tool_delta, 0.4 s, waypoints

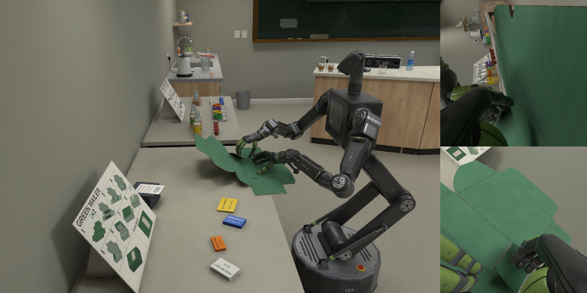R 129 763 1747, -35 93 -12, -88 -37 -28, 50, tips 15 14 124, 21 78 125, 5 80 125, -12 80 122, -27 82 109. L 190 796 1646, -84 55 0, 4 5 -100, 96, tips 14 12 123, 21 -104 125, 4 -106 125, -13 -107 121, -28 -104 102. Base. Camera 1610, 0 38 93, 100 1 0

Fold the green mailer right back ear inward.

R511515515494497505501t500500500i500502501m500499500r500499500l499500500 L517504510499504501492t519484503i507514504m500500500r500501501l500500500 B500500500
